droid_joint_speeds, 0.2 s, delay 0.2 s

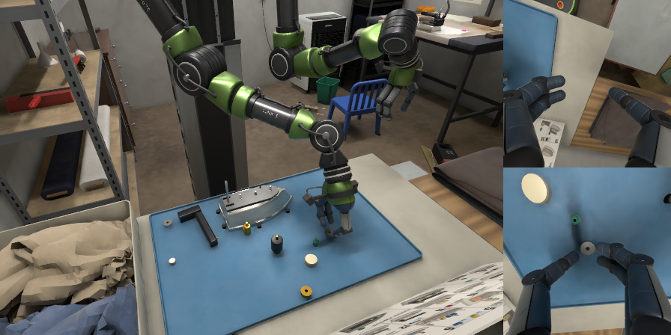R joints -42 27 50 -32 -52 -123, 544 135 840, -3 0 -100, -100 1 3, 24, tips 0 -20 144, 12 21 146, -12 21 146. L joints 23 -3 121 -41 -105 -117, 381 422 1018, 0 0 -100, -20 98 0, 60, tips 0 39 137, 12 -38 138, -12 -38 138. Torso joints 749. Base. Camera 975 -220 1419, -76 26 -59, 36 93 -4

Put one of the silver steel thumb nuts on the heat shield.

[0.01, 0.01, -0.04, -0.01, 0.02, 0.01, 0.77, 0.000, 0.000, 0.000, 0.000, 0.000, 0.000, 0.000, 0.000, 0.000, 0.00, 0.00, 0.00, 0.00, 0.00, 0.00, 0.53, 0.000, 0.000, 0.000, 0.000, 0.000, 0.000, 0.000, 0.000, 0.000, 0.000, 0.000, 0.000, 0.00]
